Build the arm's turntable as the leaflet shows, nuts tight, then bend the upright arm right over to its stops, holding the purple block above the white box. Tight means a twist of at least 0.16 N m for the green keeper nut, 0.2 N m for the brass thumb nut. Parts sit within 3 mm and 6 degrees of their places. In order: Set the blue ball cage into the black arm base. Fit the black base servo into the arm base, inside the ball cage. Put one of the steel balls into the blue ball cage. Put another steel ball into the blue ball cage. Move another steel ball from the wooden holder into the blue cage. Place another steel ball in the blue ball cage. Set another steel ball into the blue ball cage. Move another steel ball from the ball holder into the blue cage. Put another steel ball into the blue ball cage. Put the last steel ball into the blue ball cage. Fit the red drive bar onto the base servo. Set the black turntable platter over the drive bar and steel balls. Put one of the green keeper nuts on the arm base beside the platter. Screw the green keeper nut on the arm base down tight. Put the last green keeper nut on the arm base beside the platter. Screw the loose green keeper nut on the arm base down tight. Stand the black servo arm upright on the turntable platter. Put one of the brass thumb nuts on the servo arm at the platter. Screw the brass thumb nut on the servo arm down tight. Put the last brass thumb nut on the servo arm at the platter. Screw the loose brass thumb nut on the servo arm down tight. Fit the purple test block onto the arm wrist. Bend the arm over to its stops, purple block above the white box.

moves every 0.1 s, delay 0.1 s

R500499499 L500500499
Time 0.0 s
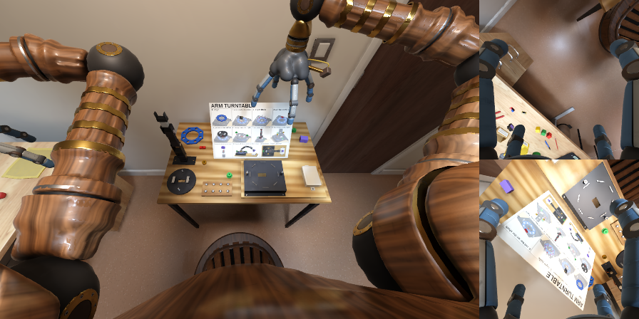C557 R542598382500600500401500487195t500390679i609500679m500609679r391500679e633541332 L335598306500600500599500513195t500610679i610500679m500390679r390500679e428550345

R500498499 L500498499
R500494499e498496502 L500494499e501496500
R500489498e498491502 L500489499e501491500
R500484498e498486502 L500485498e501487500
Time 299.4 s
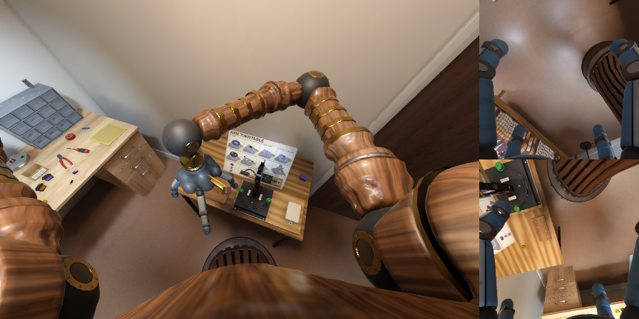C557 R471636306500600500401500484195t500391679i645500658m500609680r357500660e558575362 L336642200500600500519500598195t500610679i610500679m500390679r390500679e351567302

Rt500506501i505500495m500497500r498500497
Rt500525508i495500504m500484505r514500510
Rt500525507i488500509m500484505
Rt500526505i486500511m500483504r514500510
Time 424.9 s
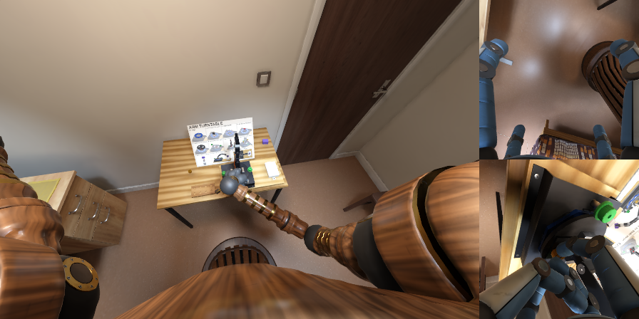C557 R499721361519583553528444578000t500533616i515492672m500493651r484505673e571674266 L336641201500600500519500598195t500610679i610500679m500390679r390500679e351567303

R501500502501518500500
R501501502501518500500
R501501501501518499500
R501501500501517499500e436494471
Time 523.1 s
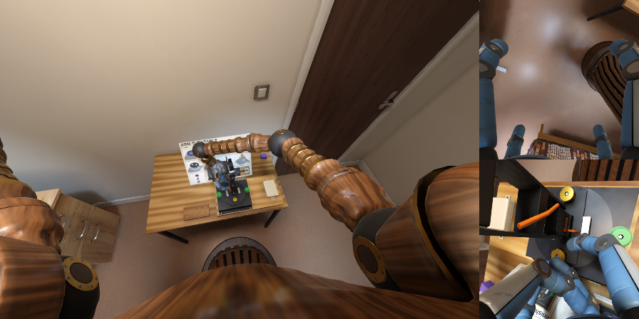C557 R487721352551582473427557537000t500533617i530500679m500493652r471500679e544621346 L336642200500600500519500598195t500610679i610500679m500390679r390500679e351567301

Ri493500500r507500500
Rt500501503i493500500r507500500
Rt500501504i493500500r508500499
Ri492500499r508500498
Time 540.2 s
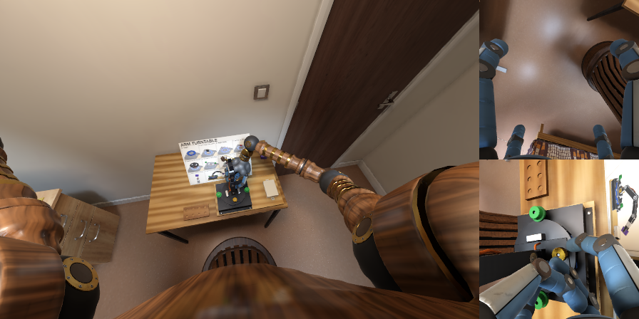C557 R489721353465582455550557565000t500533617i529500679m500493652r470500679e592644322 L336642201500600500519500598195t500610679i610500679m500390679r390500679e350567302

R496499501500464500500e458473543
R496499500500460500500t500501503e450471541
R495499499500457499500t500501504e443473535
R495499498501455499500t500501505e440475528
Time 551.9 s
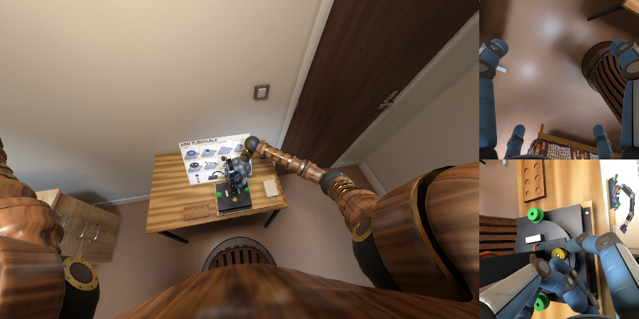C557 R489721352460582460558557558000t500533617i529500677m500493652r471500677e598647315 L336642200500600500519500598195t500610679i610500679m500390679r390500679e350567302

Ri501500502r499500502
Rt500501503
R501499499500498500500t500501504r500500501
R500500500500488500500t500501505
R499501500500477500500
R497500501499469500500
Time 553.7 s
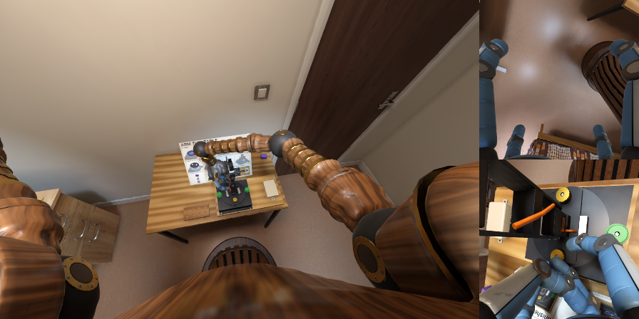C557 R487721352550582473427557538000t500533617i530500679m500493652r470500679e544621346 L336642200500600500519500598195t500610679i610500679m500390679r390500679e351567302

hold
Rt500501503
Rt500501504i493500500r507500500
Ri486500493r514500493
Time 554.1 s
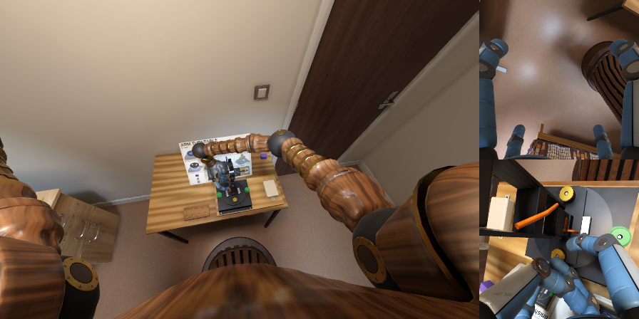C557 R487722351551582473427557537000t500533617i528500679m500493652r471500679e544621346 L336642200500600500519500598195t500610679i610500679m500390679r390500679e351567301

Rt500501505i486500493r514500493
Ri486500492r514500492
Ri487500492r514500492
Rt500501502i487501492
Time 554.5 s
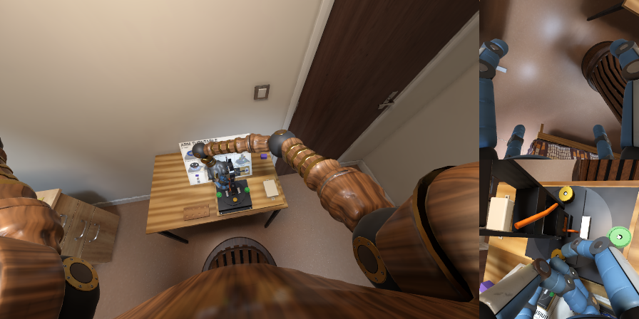C557 R487722351551582473427557538000t500533617i518500674m500493652r481501675e544621346 L336642200500600500519500598195t500610679i610500679m500390679r390500679e351567301

Rr513499492
hold
Rt500501503i488500493
Rt500501504
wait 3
R502499500500508500500
R502498501500518500500
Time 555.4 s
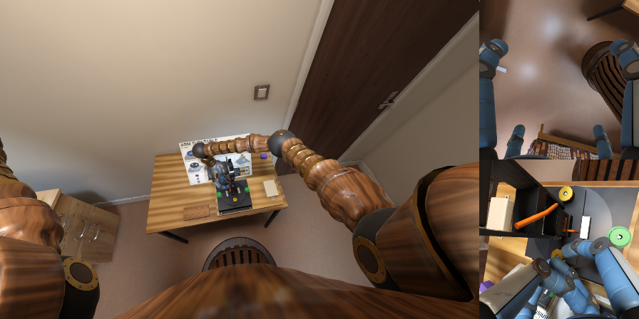C557 R487722351551582473427557538000t500533617i518500674m500493652r481501674e544621346 L336642200500600500519500598195t500610679i610500679m500390679r390500679e351567301

R503499502500528500500
R505499503500535500500e520509497
R506499502500539500500e529510496
R506499502500542500500e537514493
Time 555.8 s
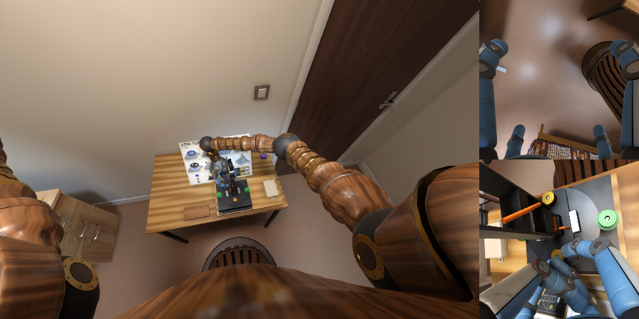C557 R488722352537582456447557562000t500533617i518499674m500493652r481501674e551624344 L336642200500600500519500598195t500610679i610500679m500390679r390500679e351567301

R507499501500543500500e544518488
R507499500500542500500e548520482
R507499499500542501500e550522476
R507499498500542501500e551524470
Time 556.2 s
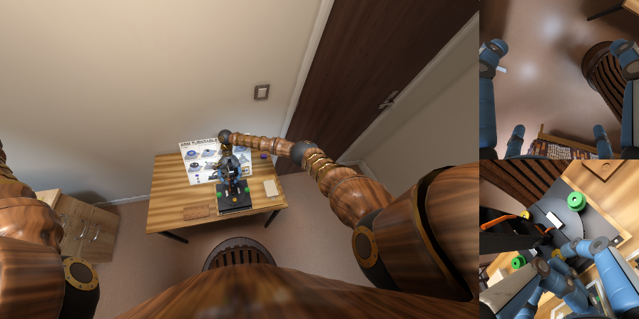C557 R488721352504582443495557582000t500533617i518498674m500493652r481502674e570632339 L336641200500600500519500598195t500610679i610500679m500390679r390500679e351567301

R506499497500541500500e548526464
R505500497500538500500e541526460
R504500497500531501500e531522463
R503500496500523501500e521517470
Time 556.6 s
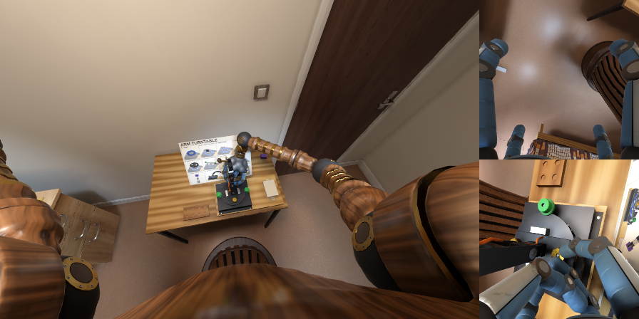C557 R489721353467582454548557567000t500533617i516497672m500493652r483505673e594645320 L336641200500600500519500598195t500610679i610500679m500390679r390500679e350567301

R501500497499513500500
hold
R500501498500500500500
hold
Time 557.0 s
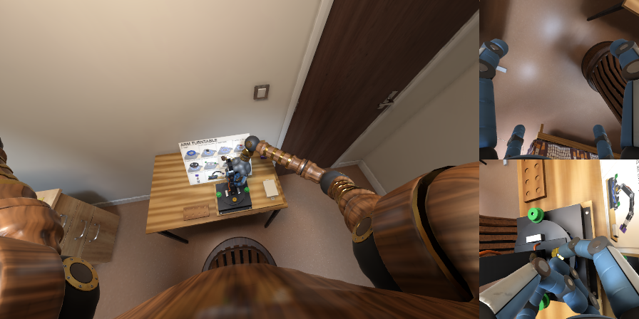C557 R489721353460582459558557558000t500533616i516496673m500493652r484506672e597647316 L336642201500600500519500598195t500610679i610500679m500390679r390500679e350567302

hold
Rt500501502i507500500r493500500
Ri507502500r493497500
Ri507503500r493496500
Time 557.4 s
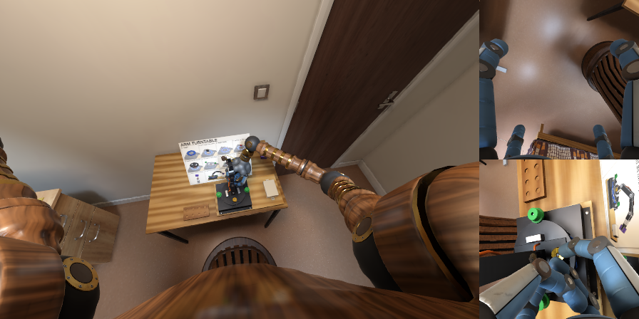C557 R489721352460582459558557558000t500533617i518496672m500493652r482505671e597647315 L336642200500600500519500598195t500610679i610500679m500390679r390500679e350567302

Rt500501503i507502500r493497500
Rt500501504i511501504r490498504
Ri506501504r495499504
Rt500501505i501501503r500499503
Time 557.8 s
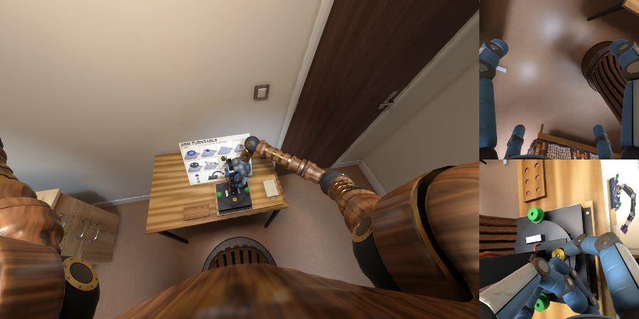C557 R489721352460582459558557558000t500533616i529499674m500493652r472501674e597647315 L336642200500600500519500598195t500610679i610500679m500390679r390500679e351567302

Ri498501502r501499502
Ri499500502r500499502
Rt500501502i501500503r498499503
Ri501500502r499500502
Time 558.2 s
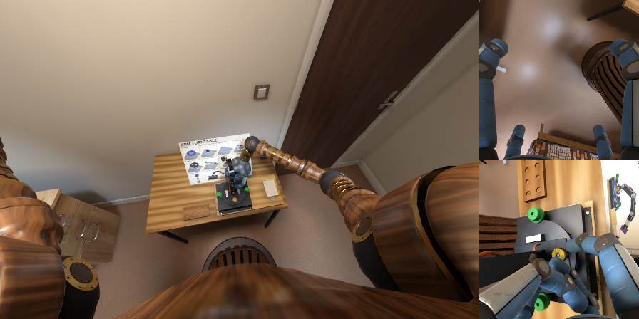C557 R489721352460582459558557558000t500533617i530500679m500493652r470500679e597647315 L336642200500600500519500598195t500610679i610500679m500390679r390500679e351567302

hold
R501498500t500501503
R503494502t500501504
R506489504
R510482508500499500500t500501505
R513476511501498501500
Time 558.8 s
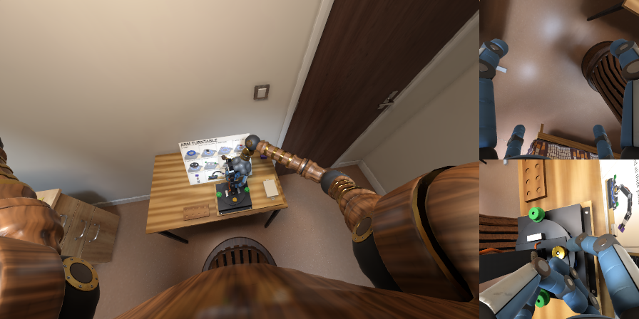C557 R490719353460582459558557558000t500533616i530500679m500493652r470500679e598647316 L336642200500600500519500598195t500610679i610500679m500390679r390500679e351567302

R514473511503493503500e510486511
R513473511506487506500t500501502e509484513
R510475509509481508500e506485513
R507479507511476510500e504486512
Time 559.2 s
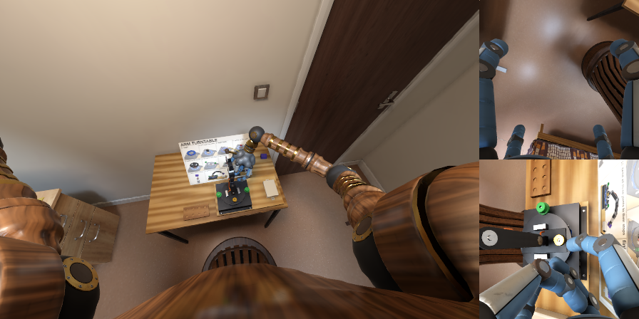C557 R496707359461583460545556570000t500533617i530500679m500493652r470500679e604640320 L336641200500600500519500598195t500610679i610500679m500390679r390500679e350567302

R505482504513471512500t500501503e502487512
R504485503514468513500t500501504e502488511
R503488502515466514500e500489511
R502489501516464515500t500501505e500489510
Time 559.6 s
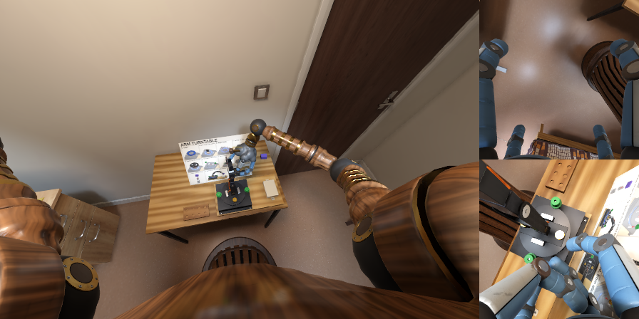C557 R498700361463584460506545589000t500533617i530500679m500493652r470500679e605636324 L336642200500600500519500598195t500610679i610500679m500390679r390500679e350567302

R500491500515463515500e499490510
R500492499515463515500e498491510
R499493498515463515500t500501502e498492508
R499494498515463515500e497492508
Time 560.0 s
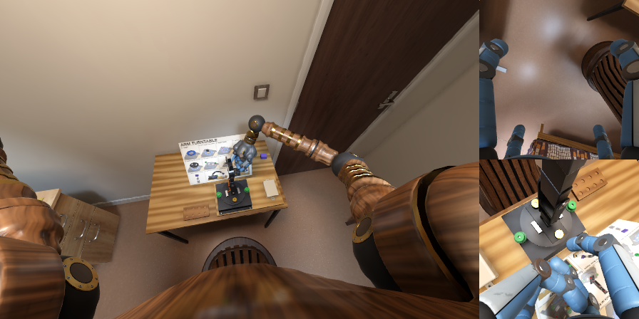C557 R498696362467585460442515580000t500533617i530500679m500493652r470500679e606631328 L336641200500600500519500598195t500610679i610500679m500390679r390500679e350567301

R498495498514462515500e496492509
R498496497514462515500t500501503e496493508
R498497497513462515500t500501504e496493508
R498497497513462515500
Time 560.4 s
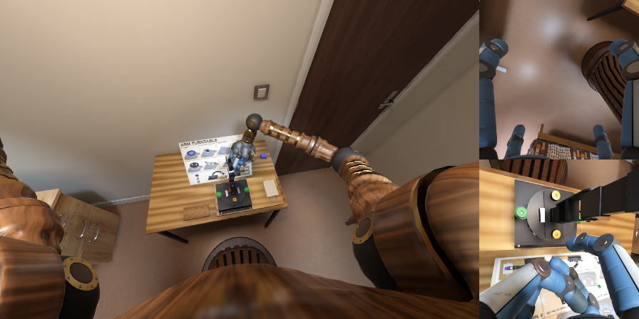C557 R497694361470587460408484535000t500533617i530500679m500493652r470500679e605627331 L336642200500600500519500598195t500610679i610500679m500390679r390500679e350567301

R497497496513462515500t500501505
R497498496513462515500e495494507
R497499496512462514500e495492508
R498499496512462514500t500501502e495493508
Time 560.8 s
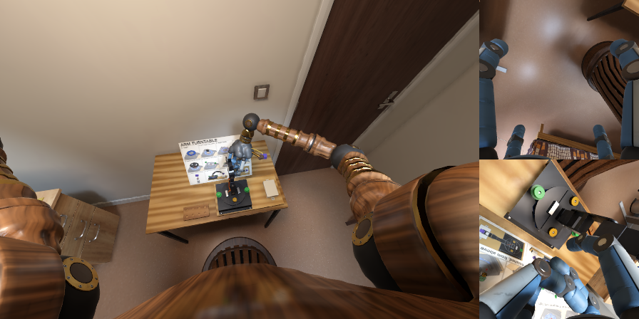C557 R495694360473588461411462474000t500533617i530500679m500493652r470500679e603625334 L336642200500600500519500598195t500610679i610500679m500390679r390500679e350567301

R497499496511462515500e495494507
R497500496511462515500e494495507
R498501497511461515500t500501503e494495506
R498502496511461514500t500501504
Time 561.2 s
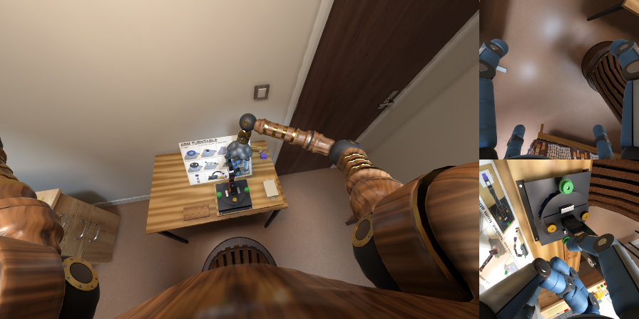C557 R494694358477589461452455425000t500533617i530500679m500493652r470500679e602622336 L336642200500600500519500598195t500610679i610500679m500390679r390500679e350567301

R497502496510461514500
R497504496510461515500t500501505e493496506
R497506497509461515500e493496506
R497508496509461514500e492497506
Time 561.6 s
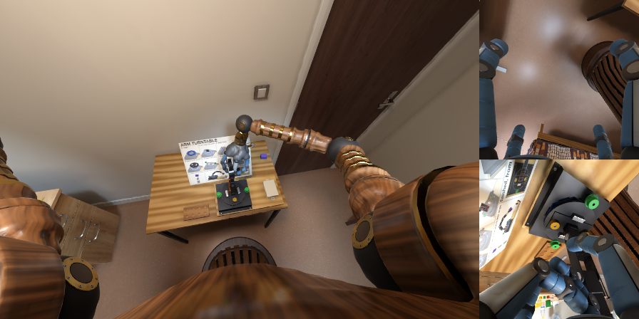C557 R492695357480590462505462408000t500533617i530500679m500493652r470500679e600621338 L336642200500600500519500598195t500610679i610500679m500390679r390500679e350567301

R497511496509461514500t500501502e491499505
R498514496508463514500e491501503
R498519497507467512500e490504501
R498523497506473510500t500501503e490506500
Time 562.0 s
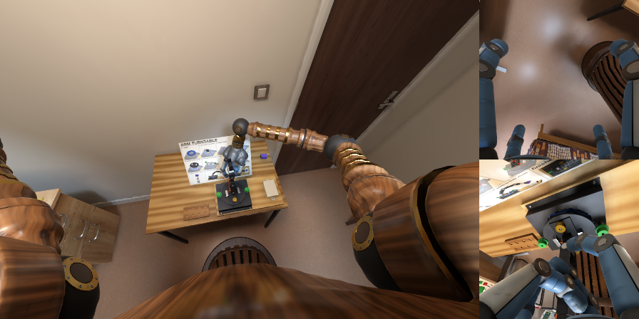C557 R490701356483591462568483429000t500533617i530500679m500493652r470500679e596621340 L336642200500600500519500598195t500610679i610500679m500390679r390500679e351567301

R499524498504482507500t500501504e491507499
R500521498502491504500
R501512498501496501500t500501505
R502503499
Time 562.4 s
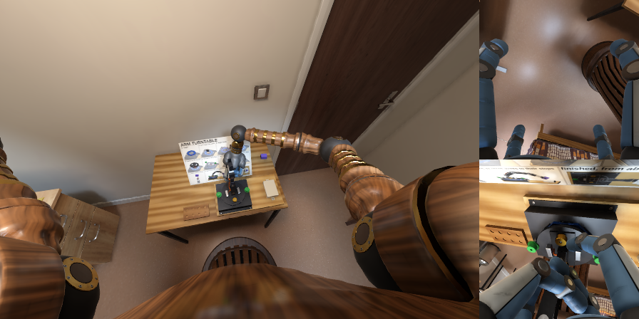C557 R490711355485591462584492447000t500533616i530500679m500493652r470500679e593624339 L336642200500600500519500598195t500610679i610500679m500390679r390500679e351567301

hold
Rt500501502
Rt500488527i539500508m500519521r461500508
Rt500448559i615500479m500530525r385500480
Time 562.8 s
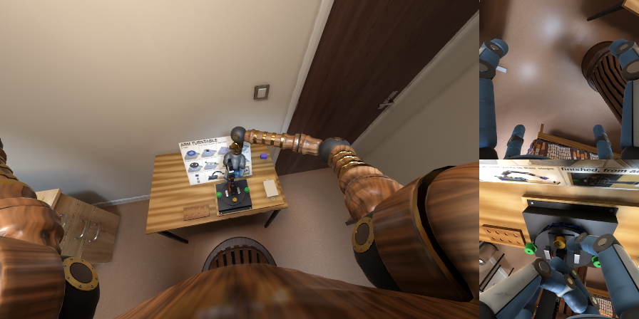C557 R490712355485591462584492447000t500533617i530500679m500493652r470500679e593624339 L336642200500600500519500598195t500610679i610500679m500390679r390500679e351567301

Rt500450556
Rt500457535m500516508
Rt500479511i522500485
Ri507500494r493500494
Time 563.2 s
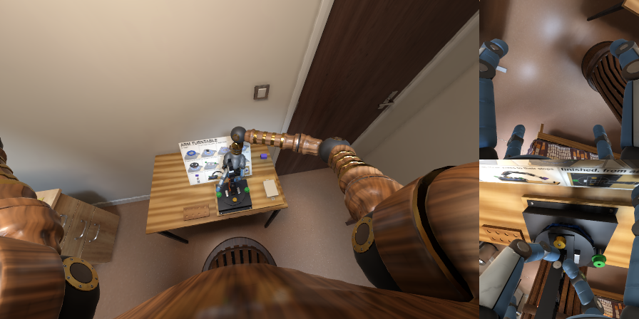C557 R490712355485591462584492447019t500484674i639500663m501523677r361500664e593624339 L336642200500600500519500598195t500610679i610500679m500390679r390500679e351567301

hold
hold
Rt500499500
Ri503500497
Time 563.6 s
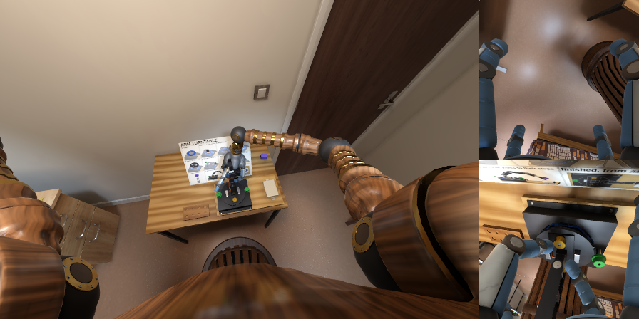C557 R490712355485592463584492447033t500474679i641500662m501526679r354500658e593624339 L336642200500600500519500598195t500610679i610500679m500390679r390500679e351567301

Ri503500497
Ri503500497
Ri506500495
R501500499i507500494
R500506497i508500493
R499512494500501501500i503500497
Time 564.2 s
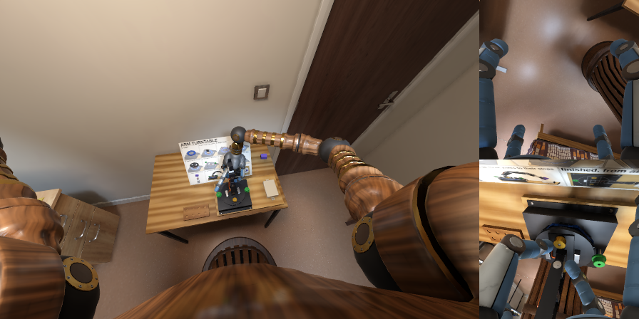C557 R490712355485592462584492447034t500473679i643500660m501527679r354500657e593624339 L336642200500600500519500598195t500610679i610500679m500390679r390500679e351567301

R498517492
R498518492i502500498
R498516493i501500499
R499511495i501499499
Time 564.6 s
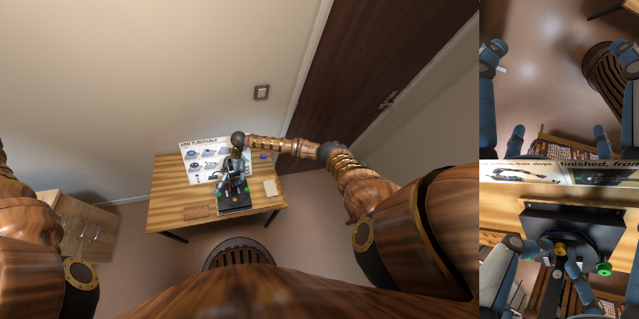C557 R489718353484591462584492446034t500473679i646501658m501527679r354500657e592628337 L336642200500600500519500598195t500610679i610500679m500390679r390500679e350567302

R500505497
hold
hold
Rt500505500i500499500m499496500
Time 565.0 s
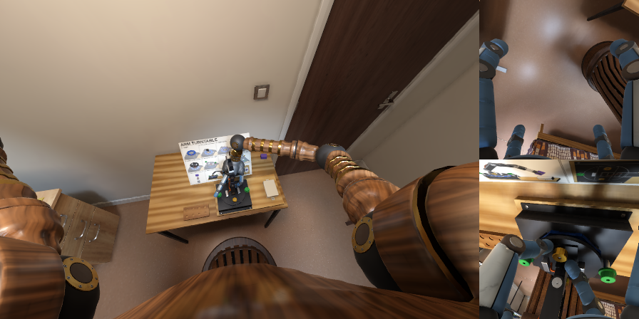C557 R488722352484591463584492446034t500473679i646501658m501527679r354500657e591629336 L336642200500600500519500598195t500610679i610500679m500390679r390500679e351567302

hold
Rt500505500m500495500
Rt500505500m500495500
R501500499t500505500m500495500
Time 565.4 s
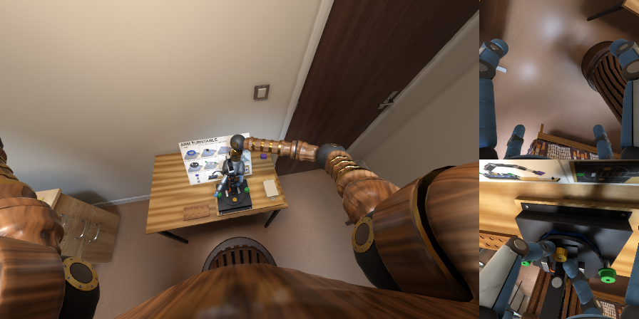C557 R488721352484591463584492446023t500479679i646501658m500522679r354500657e591629336 L336642200500600500519500598195t500610679i610500679m500390679r390500679e351567302

Rt500501499m500499499
Rt500508495i497499503m500488493r502500502
Rt500516490i492499506m500476485r506500505
Rt500521487m500469480r509500508
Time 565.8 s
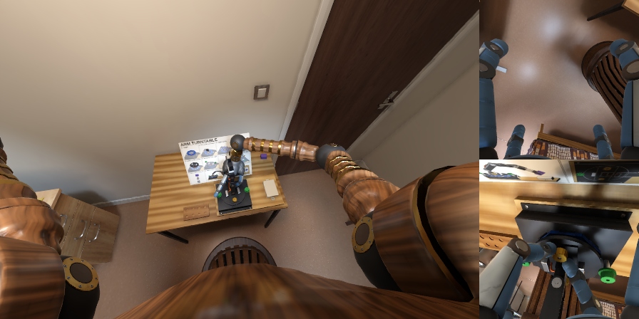C557 R488722352484591463584492446019t500481678i643500660m500520678r356500660e591629336 L336642200500600500519500598195t500610679i610500679m500390679r390500679e351567302

Rt500518489i492500506m500473483r508500507
Rt500511494i492500506m500481490r508500506
Rt500508496i492500505m500487493r508500506
Ri492500505r506500504
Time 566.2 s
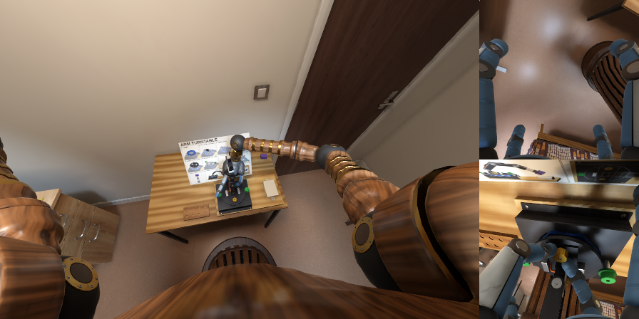C557 R488722351484591463584493446019t500482678i633500667m500520678r367500668e591629336 L336642200500600500519500598195t500610679i610500679m500390679r390500679e351567302

Ri492500505
Ri492500505
Rt500504498i498500501m500493497
Rt500500499i504500497m500499500
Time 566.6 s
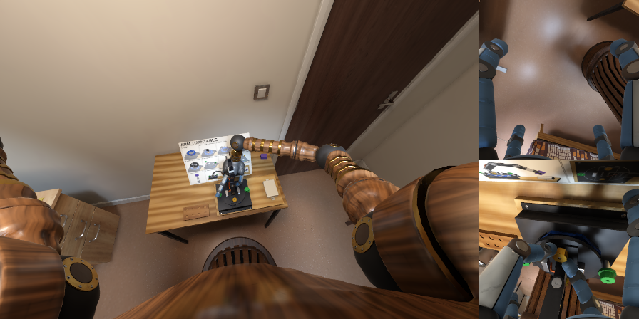C557 R488722352484591463584493446020t500481678i623500673m500521678r371500671e591629336 L336642200500600500519500598195t500610679i610500679m500390679r390500679e351567302

Rt500499500m500501500
Rt500499500m500502500
Rt500498500i502500499m500502499
Rt500497500m500502500
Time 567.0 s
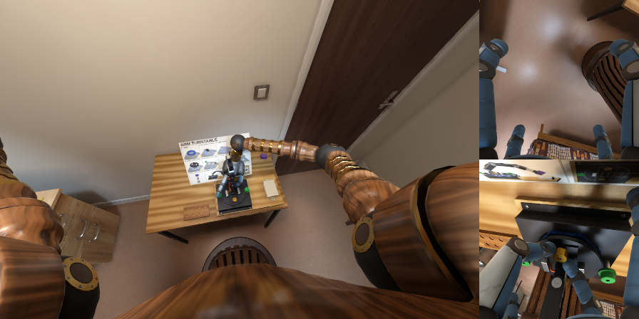C557 R488722352484591463584493446025t500479678i629500670m500523678r371500671e591629336 L336642200500600500519500598195t500610679i610500679m500390679r390500679e351567301

Rt500496500m500503500
Rt500496500i505500497r494500496
Ri511500493m500502500r489500492
Ri512500492r489500491
Ri510500492m500501500r491500493
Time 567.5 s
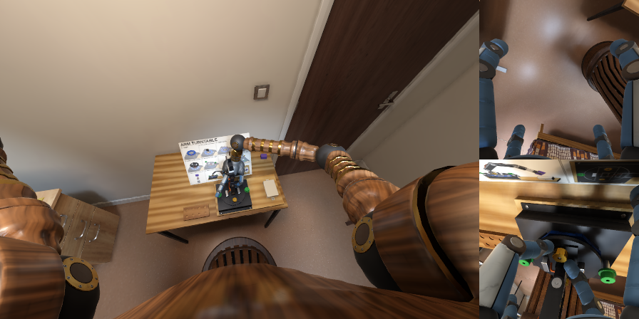C557 R488722352484591463584493446032t500474678i637500665m500526679r363500665e591629336 L336642200500600500519500598195t500610679i610500679m500390679r390500679e351567301

Rt500499500r493500494
Ri503500497
Ri505500496
hold
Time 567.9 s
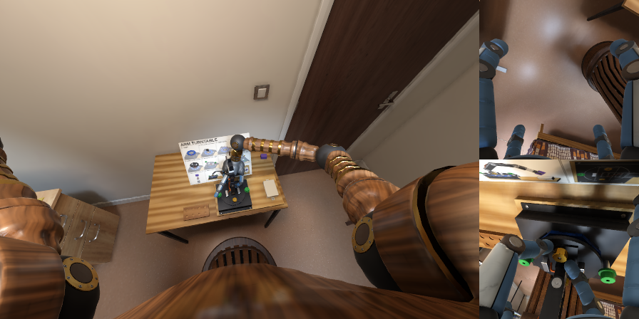C557 R488722352484591463584493446034t500473678i641500662m500526679r355500659e591629336 L336642200500600500519500598195t500610679i610500679m500390679r390500679e351567301

Rr499500499
R500500499i502500498
Ri502500498
Ri502500498
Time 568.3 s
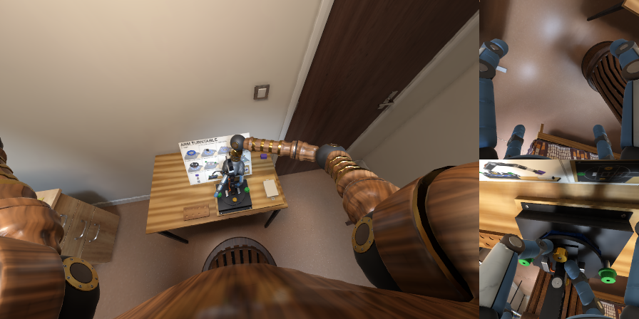C557 R488722351484591463584492446034t500473678i645500659m500526679r355500658e591630336 L336642200500600500519500598195t500610679i610500679m500390679r390500679e351567302

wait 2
Rt500504500m500496500
Ri501499499
Rt500504500m500495500
Rt500504500m500495500
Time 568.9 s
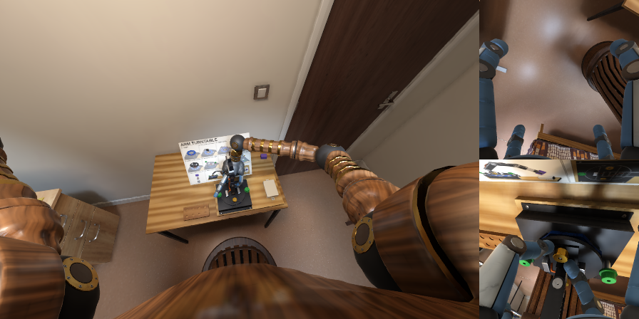C557 R488722351484591463584492446028t500476678i645500658m500524679r354500658e591630336 L336642200500600500519500598195t500610679i610500679m500390679r390500679e351567302

Rt500504500m500495500
Rt500504501m500501500
Rt500500501m500498499
R501500499t500507496i498500502m500486493r503500502
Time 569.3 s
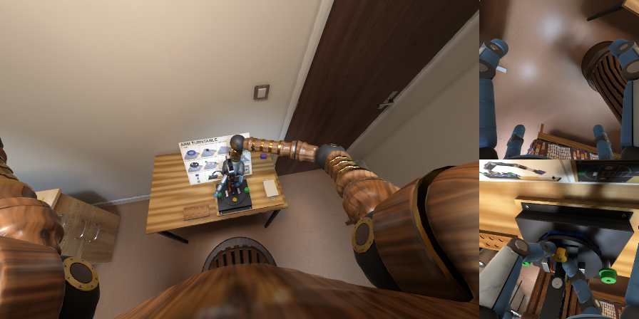C557 R488722352484591463584492446022t500480679i645500658m500522680r354500658e591630336 L336642200500600500519500598195t500610679i610500679m500390679r390500679e351567302

Rt500515490i493500506m500474485r507500506
Rt500520486m500467479r508500506
Rt500514491i492500506m501476485r508500506
Rt500507496i492500506m501484492r508500506
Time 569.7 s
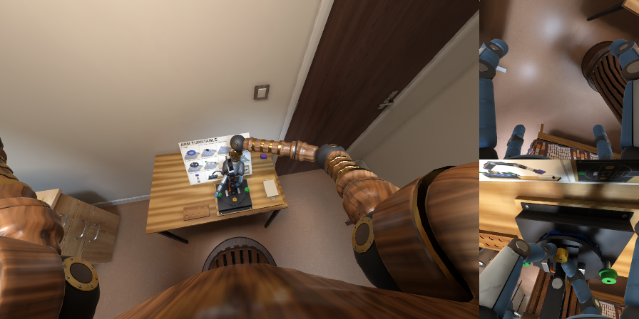C557 R488722351484591463584493446018t500482677i639500663m499519678r362500663e591630336 L336642200500600500519500598195t500610679i610500679m500390679r390500679e351567302

Ri492500506m501486492r508500505
Ri492500505m501486493r508500505
Ri492500505r508500505
Rt500510495i492500505m501484491r508500505
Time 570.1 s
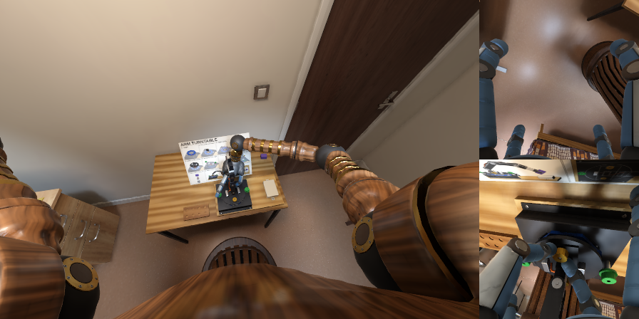C557 R488722351484591463584493446019t500481678i629500670m500519679r371500670e591630336 L336642200500600500519500598195t500610679i610500679m500390679r390500679e351567302

Rt500510494i492500505m501483490r509500505
Ri493500504r509500504
Ri496500502r507500503
Rm501483491
